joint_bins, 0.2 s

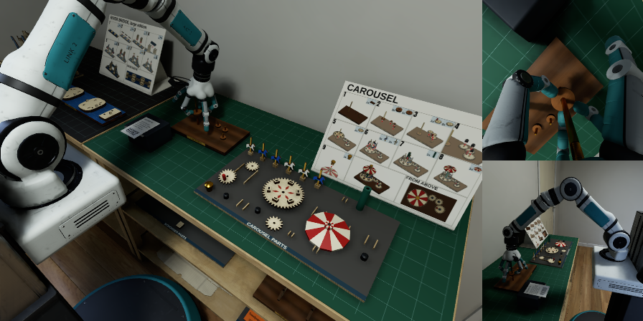R joints -8 42 90 17 50 5, 633 135 75, -6 22 -97, 99 -14 -9, 36, tips 0 -25 132, 97 -32 141, 15 22 133, -15 22 133, -97 -31 141. Torso joints 684. Base. Camera -31 -570 644, 61 45 -65, 60 -80 1

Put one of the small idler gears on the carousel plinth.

128 124 128 127 132 130 72 128 124 128 132 127 126 130 131 128 125 132 128 124 126 126 128 128 128 128
